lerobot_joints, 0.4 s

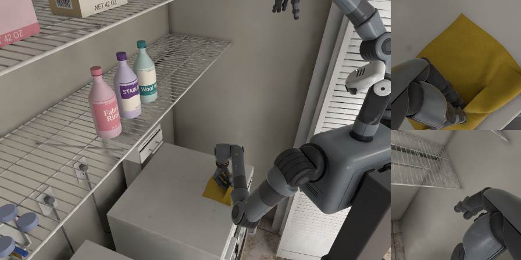R joints 154 28 -98 37 120 -102 40, 511 3 1692, 0 0 -100, 100 0 0, 96, tips 17 -13 122, 29 106 124, 6 107 125, -18 107 121. L joints 8 23 -19 100 28 -100 61, 455 206 884, -53 -39 -75, -62 -44 66, 0, tips 16 -36 125, 24 -49 125, 6 -50 126, -13 -47 121. Torso joints 798. Camera -410 765 1955, 75 -32 -58, -38 -92 1
{"right_j1.pos": 153.9, "right_j2.pos": 28.3, "right_j3.pos": -98.5, "right_j4.pos": 36.5, "right_j5.pos": 120.4, "right_j6.pos": -101.7, "right_j7.pos": 40.2, "right_grip.pos": 100, "right_thumb_x.pos": 16.8, "right_thumb_y.pos": -12.7, "right_thumb_z.pos": 121.9, "right_index_x.pos": 29.1, "right_index_y.pos": 105.9, "right_index_z.pos": 123.5, "right_middle_x.pos": 5.6, "right_middle_y.pos": 107.0, "right_middle_z.pos": 124.6, "right_ring_x.pos": -18.0, "right_ring_y.pos": 106.8, "right_ring_z.pos": 121.1, "left_j1.pos": 8.2, "left_j2.pos": 22.6, "left_j3.pos": -19.5, "left_j4.pos": 99.7, "left_j5.pos": 28.1, "left_j6.pos": -100.4, "left_j7.pos": 60.7, "left_grip.pos": 0, "left_thumb_x.pos": 15.8, "left_thumb_y.pos": -36.4, "left_thumb_z.pos": 125.0, "left_index_x.pos": 23.7, "left_index_y.pos": -49.2, "left_index_z.pos": 124.5, "left_middle_x.pos": 5.6, "left_middle_y.pos": -49.6, "left_middle_z.pos": 125.9, "left_ring_x.pos": -12.6, "left_ring_y.pos": -47.4, "left_ring_z.pos": 121.3, "t1.pos": 798.0}

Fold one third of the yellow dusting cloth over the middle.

{"right_j1.pos": 153.9, "right_j2.pos": 28.3, "right_j3.pos": -98.4, "right_j4.pos": 36.5, "right_j5.pos": 120.4, "right_j6.pos": -101.8, "right_j7.pos": 40.1, "right_grip.pos": 100, "right_thumb_x.pos": 16.8, "right_thumb_y.pos": -12.7, "right_thumb_z.pos": 121.9, "right_index_x.pos": 29.1, "right_index_y.pos": 105.9, "right_index_z.pos": 123.5, "right_middle_x.pos": 5.6, "right_middle_y.pos": 107.0, "right_middle_z.pos": 124.6, "right_ring_x.pos": -18.0, "right_ring_y.pos": 106.8, "right_ring_z.pos": 121.1, "left_j1.pos": 11.0, "left_j2.pos": 22.7, "left_j3.pos": -16.4, "left_j4.pos": 94.2, "left_j5.pos": 30.2, "left_j6.pos": -99.9, "left_j7.pos": 60.9, "left_grip.pos": 0, "left_thumb_x.pos": 18.0, "left_thumb_y.pos": -52.8, "left_thumb_z.pos": 120.1, "left_index_x.pos": 22.7, "left_index_y.pos": -41.8, "left_index_z.pos": 121.7, "left_middle_x.pos": 5.6, "left_middle_y.pos": -44.8, "left_middle_z.pos": 123.5, "left_ring_x.pos": -12.1, "left_ring_y.pos": -47.4, "left_ring_z.pos": 121.3, "t1.pos": 798.0}
